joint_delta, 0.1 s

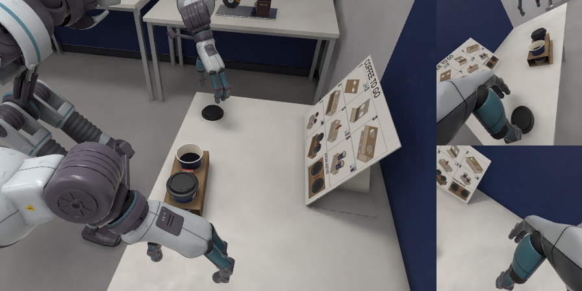R joints 61 85 -21 103 77 -63 17, 688 -583 985, 0 0 -100, 100 0 0, 98, tips 21 -1 153, 30 117 154, 5 117 155. L joints 111 57 -84 133 62 -60 37, 585 78 908, 0 0 -100, -72 70 0, 90, tips 21 -3 153, 30 -113 155, 5 -113 155. Torso joints 372. Camera 792 -825 1521, -14 71 -69, 98 20 0

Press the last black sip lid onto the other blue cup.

R501501501501500498500501t500499500i500500500m500500500 L482504489494484520489501t500501500i500500500m500500500 T499
